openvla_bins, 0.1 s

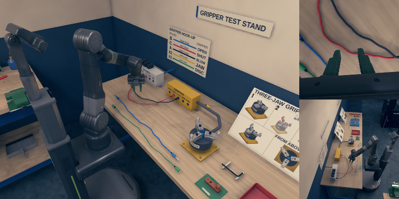R -84 -67 1458, 2 67 74, 100 0 -3, 33. Base. Camera 1764, -2 -81 -59

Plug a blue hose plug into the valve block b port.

118 128 131 128 119 121 78 128 128 128
